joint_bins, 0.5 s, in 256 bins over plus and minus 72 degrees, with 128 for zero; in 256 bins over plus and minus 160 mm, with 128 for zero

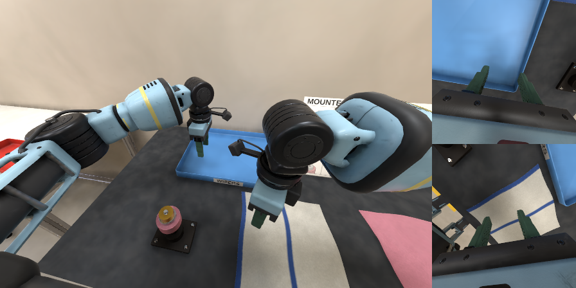R joints 123 24 -82 119 100 -96 25, 377 -57 999, 0 0 -100, 94 -33 0, 53. L joints 116 23 -80 74 87 -98 -41, 599 136 967, 0 -1 -100, -100 2 0, 59. Torso joints 400. Base. Camera 201 14 1316, 77 14 -63, 18 -98 0

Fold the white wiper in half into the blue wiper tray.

128 128 128 128 128 128 128 122 128 128 128 128 128 128 128 137 128 133 111 128
